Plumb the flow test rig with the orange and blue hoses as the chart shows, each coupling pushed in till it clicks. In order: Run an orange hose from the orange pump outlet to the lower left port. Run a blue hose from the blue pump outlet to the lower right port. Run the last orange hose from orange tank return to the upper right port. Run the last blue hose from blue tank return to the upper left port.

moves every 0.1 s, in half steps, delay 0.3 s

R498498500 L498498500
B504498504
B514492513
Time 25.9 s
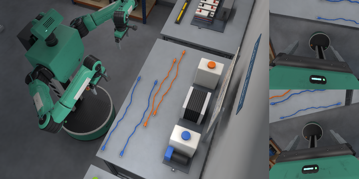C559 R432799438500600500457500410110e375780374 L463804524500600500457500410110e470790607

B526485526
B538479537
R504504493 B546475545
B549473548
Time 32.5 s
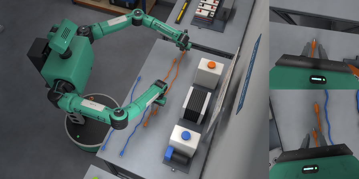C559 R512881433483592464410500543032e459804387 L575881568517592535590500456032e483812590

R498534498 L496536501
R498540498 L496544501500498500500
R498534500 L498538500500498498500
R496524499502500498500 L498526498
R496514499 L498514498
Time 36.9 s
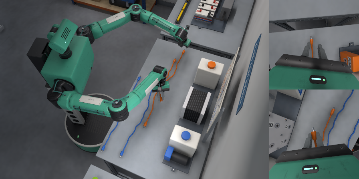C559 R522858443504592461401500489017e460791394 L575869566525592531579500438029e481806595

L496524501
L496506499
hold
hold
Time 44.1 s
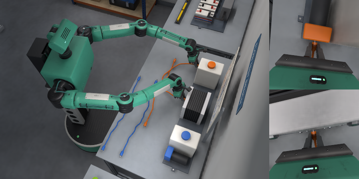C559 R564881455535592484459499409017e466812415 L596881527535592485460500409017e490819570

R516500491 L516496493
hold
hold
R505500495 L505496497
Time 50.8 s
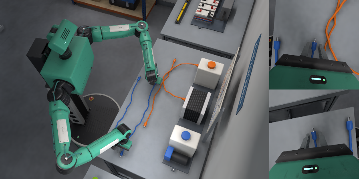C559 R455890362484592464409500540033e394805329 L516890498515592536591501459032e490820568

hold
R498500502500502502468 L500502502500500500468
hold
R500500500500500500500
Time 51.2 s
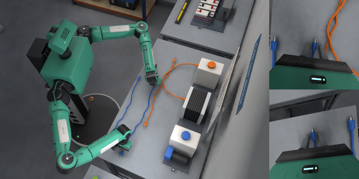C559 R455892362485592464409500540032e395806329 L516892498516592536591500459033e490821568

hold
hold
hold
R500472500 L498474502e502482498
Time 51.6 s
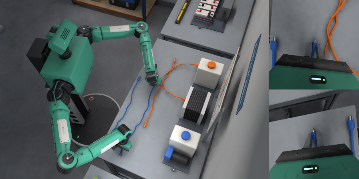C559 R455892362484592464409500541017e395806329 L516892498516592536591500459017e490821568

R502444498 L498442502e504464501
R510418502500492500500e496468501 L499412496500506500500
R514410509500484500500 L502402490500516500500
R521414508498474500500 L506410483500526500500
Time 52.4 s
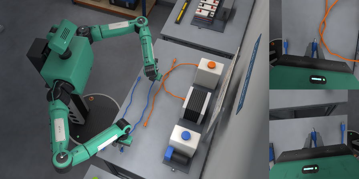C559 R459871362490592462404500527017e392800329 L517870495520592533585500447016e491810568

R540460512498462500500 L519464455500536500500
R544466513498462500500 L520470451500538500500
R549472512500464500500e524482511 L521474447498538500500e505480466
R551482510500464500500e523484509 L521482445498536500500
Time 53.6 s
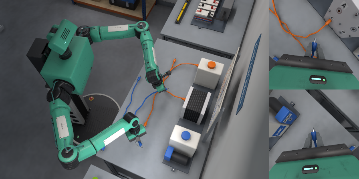C559 R491859368521592467416499446017e404793333 L531859459538592507516501401017e493803547

R548530504500464500500 L530532455500536500500
R544534503500464500500e521508508 L530538461500536500500e500524471
R545538501500462498500 L530542463498538498500e499524473
R544542497500464498500 L532546466498536498500
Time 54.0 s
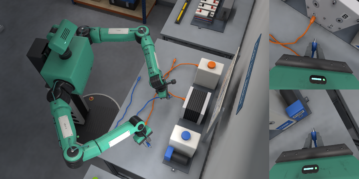C559 R502865368529592474434500425017e408796335 L538865448538592496489501401017e493807540

R544548493500468500500 L535550468498532500500
R545546489500478500500e536518515 L536550473498522500500
R539542488e537514518 L534546483
R522522494498498498500 L520526492
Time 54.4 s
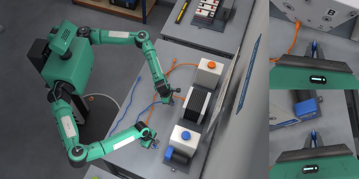C559 R512875367535592483456500410017e412800336 L545875440536592486463500407017e492814535

R504506499 L504508501500500500500
hold
hold
hold
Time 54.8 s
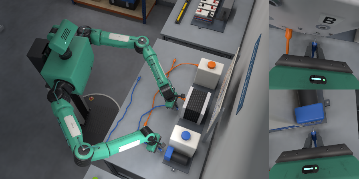C559 R518881365536592484460500408017e416802338 L550882437536592484460500409017e491817530

L500500502
R500500500 L500498500
R502498498 L503494496
R507498497 L505492495
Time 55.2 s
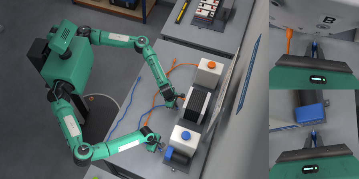C559 R518881365536592484460500409017e416802338 L550882437535592484459500409017e491817530

R509498498 L505494495
R510498500 L505498495
R508498500 L507498497
R509498498 L508498500
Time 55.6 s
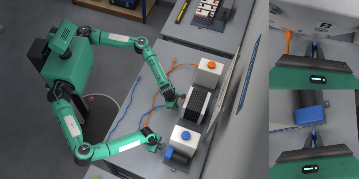C559 R519881364536592484460500409017e417802339 L551881436535592485460500409017e491817528

R509498498 L508496500
R509496498 L508496500
R511496496 L509496498
R511500494 L509498498
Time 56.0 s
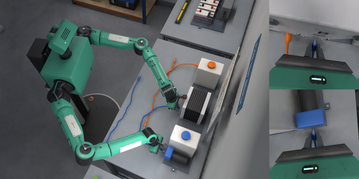C559 R521882363536592484459500409017e419803340 L553881435535592484460500409017e490818526

R511500494 L511496496
R511500494 L511496496
R513500495 L511496496
R516500493 L513496495
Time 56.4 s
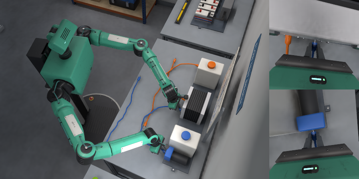C559 R523881362536592484460500408017e420803340 L555881434535593485460500409017e490818523

R518500491 L516496493
R516500493 L515496495
L511494496
hold
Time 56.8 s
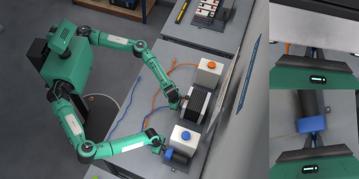C559 R524881362535592484460500409017e421803341 L556881434534593485460500408017e489818521

hold
R507500497 L504494499
R500500500 L500494500
R498500500 L498494502
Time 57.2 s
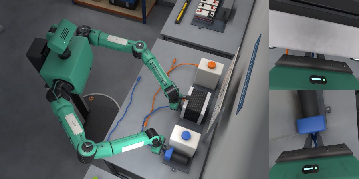C559 R524881362534593484460499409017e421803341 L556881434534593485460501409017e489819520

hold
hold
R498496502500500500500 L497496504500500500500
hold
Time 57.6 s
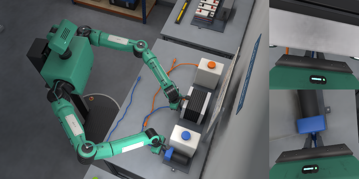C559 R524881362535592484460500408017e421803341 L556881434535593485460500409017e489818522

hold
hold
R498496502498500500516 L497498504500500500516
hold
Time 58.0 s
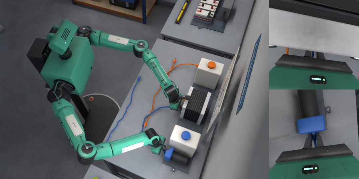C559 R524881362535592484460500408017e420803341 L556881434535593485460500409017e490818522

hold
R497498504
R497496504 L498496502
R490480510 L492480511498500498500
R480460518500502498500 L483458525
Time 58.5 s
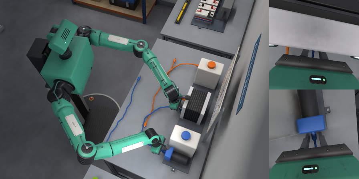C559 R524881362535592484460499408033e420803341 L556881434535593485460500409033e489818522

R470452528500512498500 L481450553498488498500
R466458538500524500500 L484454576500476500500
R469470541500534500500 L494468591500466502500e510476563
R473480541500538500500 L500478592500462502500e506476558
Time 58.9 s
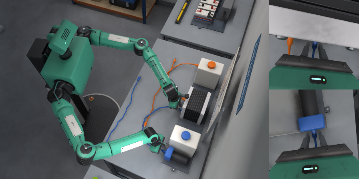C559 R522878363536592484459500409033e418801340 L555878436536592485460500409033e491816527

R473486543500538502500e529488520 L500486598500462500500
R472490547500538502500 L497488605502462500500
R471488551500538500500 L499490612500464500500
R471492553500538500500 L501498615500464502500
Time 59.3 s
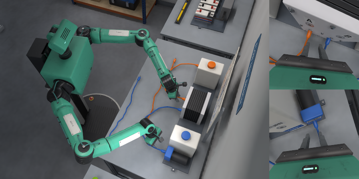C559 R516871371532592476440500420033e419798340 L553870453538592492481500402033e493810542

R473494552500536500500 L503500617500464500500
R473496554500534500500 L500500618502466500500
R473500550500534500500 L498502620502466500500e485500574
R473504550500534500500 L499504616500466500500e482496568
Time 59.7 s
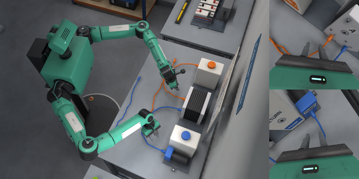C559 R510869383523592468418500442033e426795346 L554869478539592504511500401033e492809562

R475508550500534500500 L499508616500466500500e480500567
R478508549500536500500 L499512614500466502500e479506561
R478508547502536500500 L499512612500464500500e481506555
R476512546502538500500 L502512611502462500500
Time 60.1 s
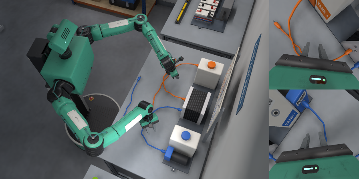C559 R504870393514592463406500465033e433795351 L554870503537592514535500406033e488808579

R475514542500538500500 L502512600502462500500
R476516536500538500500 L502514590500462500500
R481518531500538500500 L499516575500462500500
R482518527500540500500e525512528 L495514562500462500500e493506513
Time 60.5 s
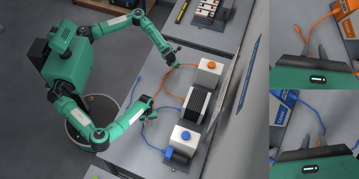C559 R501872402505592461401500488033e438797356 L555872524532592522556500417033e484809588

R485520522500538500500 L496516548500462500500e500504500
R489518516500538500500 L498516538502462500500
R492522511500532500500 L497520526502468500500
R494524507500524500500 L497520516500478500500
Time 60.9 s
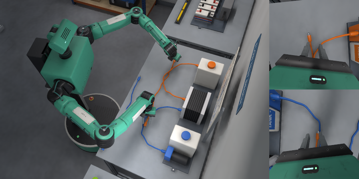C559 R497876409494592461401500516033e443800361 L555876541525592530577500436033e481811595

R495518503502514500500 L498514510500486498500
hold
L496498501500500500500
R496498499 L496496499
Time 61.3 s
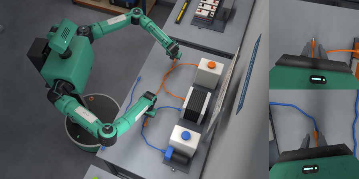C559 R495881412484592464408500540033e446803364 L555881548517592535590500456033e481814594

R498500500500500500496 L498498500
R498512500 L498512500500498500500
R498528500498498500500 L498530500500496500500
R498534498 L498540502500496500500
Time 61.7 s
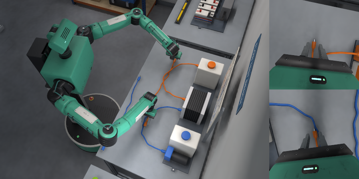C559 R495882412484592465409500541033e446804364 L555881548517592535590500457033e481814594

R498532498 L498540502
R498522498 L498530500500498498500
R496514499 L498516500
L498506500
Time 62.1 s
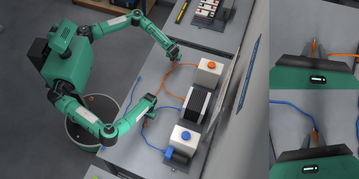C559 R495887412484592464409500540029e447806365 L555887548516592536591500459033e482816593

R498504500
R498504500
R498504500500500500472 L498498500500500500468
hold
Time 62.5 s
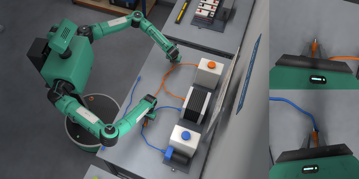C559 R495890412484592464408500540028e447808365 L555892548516592536592500460032e482819593

hold
R498504498
hold
R498504498500500498500
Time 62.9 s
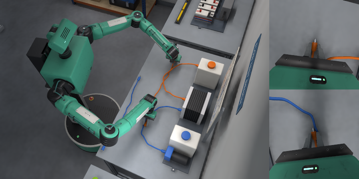C559 R495890412484592464408500540017e447808365 L555892548516592536592500460017e482819592

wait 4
L498498498
hold
hold
R501496496500498498500
R507490493500494498500
R518490491500488500500
R526494491500484500500
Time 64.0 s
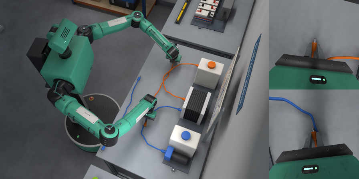C559 R495890412485592464408500540016e447808365 L555892548516592536592500460017e482819592

R528502491500482500500
R522508494500482500515
R511506496500490500512
hold
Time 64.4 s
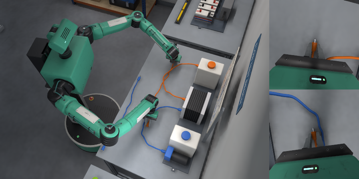C559 R500889410488592463405500531016e447807365 L555892548516592536592500460017e482819592

hold
R496500499
R496506499
R498510500
R498508500
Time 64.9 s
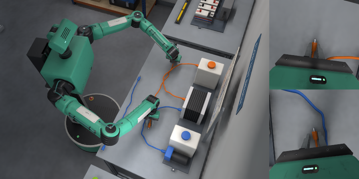C559 R502890410490592462403500526028e448807366 L555892548516592536592500460017e482819592

hold
hold
R498500500500500500472
hold
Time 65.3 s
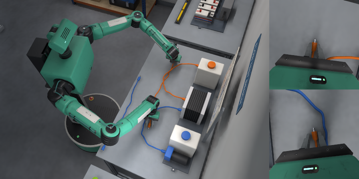C559 R502892410490592462403500526029e448808366 L555892548516592536592500460017e482819592

hold
hold
hold
hold
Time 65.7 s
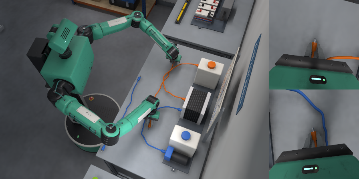C559 R502892410490592462403500526017e448808366 L555892548516592536592500460017e482819592

R498474498 L489474502
R497448495 L476448507
R496434497 L456432517
R494438499500498500500 L437434530
R498450500500496500500 L425446536500504502500
R500462502500492500500 L425460536500510502500
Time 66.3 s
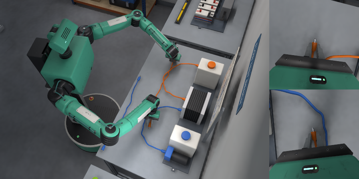C559 R503887409490592462403500525017e447806365 L553887549516592536592500460017e481817595

R501466504500482500500 L453464519502520502500
R503462507500472500500 L485462501502530500500
R508462510500468500500 L503464484500536500500
R511466515500466500500 L506468479500538500500
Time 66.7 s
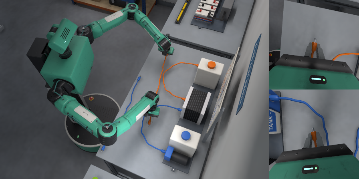C559 R502876410491592462403500522017e446800364 L539876556517592535590499456017e472812609

R516466520500466500500 L511470476500538500500
R520468522500466500500 L516470473500536500500
R523474525500468500500e506494511 L522470464500536500500e513484484
R527480528500468500500e510492520 L527472459500538500500
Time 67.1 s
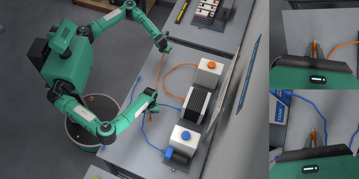C559 R505868412501592461400500497017e446795365 L539868553526592529574500433017e469809612

R532480531500466500500e515494526 L532478455500538500500
R538478534500466498500e519496528 L534482452500538500500
R539482537500468498500e519498528 L537484448500536500500
R539488541500468500500e520498533 L538486444498536498500
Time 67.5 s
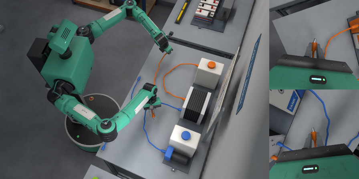C559 R510863418510592462404500473017e448793369 L544863546533592521554500416017e472807609

R541488539502466500500 L542486443498538498500
R543490539502466498500 L544488446500538500500
R544492535500466498500 L543492448500536500500
R545496532500468500500 L545492452500536498500
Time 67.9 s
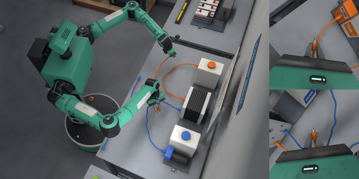C559 R519860426519592466413499451017e451792375 L553860535537592511529500404017e477806602

R545498528500468500500 L544494454498538498500e523498460
R544500525500466498500 L540498453498538500500
R543502521500466498500 L538500455500538500500
R542504515500466498500 L539502459500536498500
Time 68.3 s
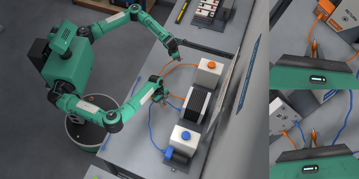C559 R528859433526592471426500433017e454792379 L561859525539592502506500400017e480807596

R543504509500468500500 L540504463500536498500
R544504503502470500500 L540504463500536500500
R546506493502478500500 L544502464500526500500
R544506486500486498500 L543502468500514498500
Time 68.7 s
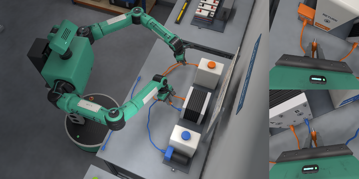C559 R539860438533592479447500415017e457795383 L572859515537592490475500403017e485808586

R527502489 L527502479
hold
hold
hold
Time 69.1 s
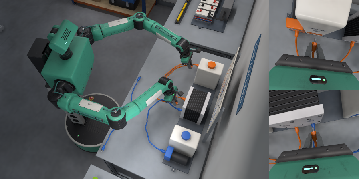C559 R548861437535592484459500409017e458798385 L580860509535592484460500408017e488810577

hold
hold
R498500498
R499500496
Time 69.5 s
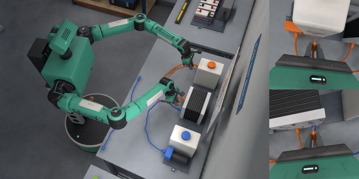C559 R549861436536592484460500409017e458798386 L581860508536592484460500409017e489810576

hold
hold
hold
L498498500
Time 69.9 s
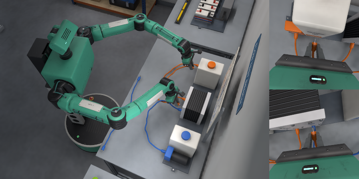C559 R550862436536592484459500409017e458798385 L581861508536592484460500409017e489810576

R500496500 L502500498
R504494501 L506500499
R508494502 L506500499
R508494500 L506500499
R509494496 L507500497
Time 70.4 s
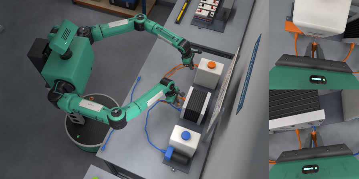C559 R550862436536592484459500409017e458798386 L582861508536592484460500409017e489810576

R507496495 L507498497
R505498495 L507498497
R505496495 L509498498
R507496497 L507498495
